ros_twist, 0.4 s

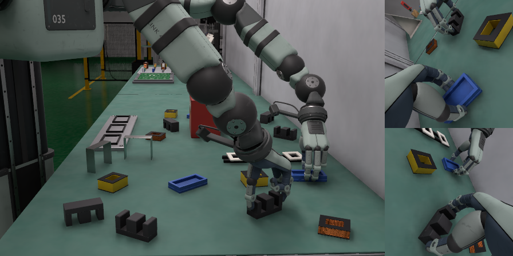R 561 22 27, 0 0 -100, 46 89 0, 61, tips 13 1 105, 20 75 105, 5 75 105, -8 34 55. L 596 224 16, 0 0 -100, -42 91 0, 35, tips 13 -13 105, 20 -61 105, 5 -61 105, -9 -34 55. Base. Camera 748 -637 342, -45 86 -26, 89 46 1

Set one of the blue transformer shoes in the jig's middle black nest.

right_twist: {linear: {x: -0.007, y: -0.001, z: 0.056}, angular: {x: 0.00, y: 0.00, z: 0.00}}
right_gripper: {position: 0.045}
right_thumb: {thumb_x: 0.000, thumb_y: 0.018, thumb_z: -0.004}
right_index: {index_x: -0.003, index_y: -0.013, index_z: 0.000}
right_middle: {middle_x: 0.000, middle_y: -0.012, middle_z: -0.002}
right_ring: {ring_x: 0.000, ring_y: 0.000, ring_z: -0.004}
left_twist: {linear: {x: -0.017, y: -0.009, z: 0.049}, angular: {x: 0.00, y: 0.01, z: 0.09}}
left_gripper: {position: 0.019}
left_thumb: {thumb_x: 0.003, thumb_y: -0.025, thumb_z: -0.009}
left_index: {index_x: 0.000, index_y: 0.016, index_z: -0.004}
left_middle: {middle_x: -0.002, middle_y: 0.015, middle_z: -0.005}
left_ring: {ring_x: 0.000, ring_y: 0.000, ring_z: -0.003}
cmd_vel: {linear: {x: 0.000, y: 0.000}, angular: {z: 0.000}}
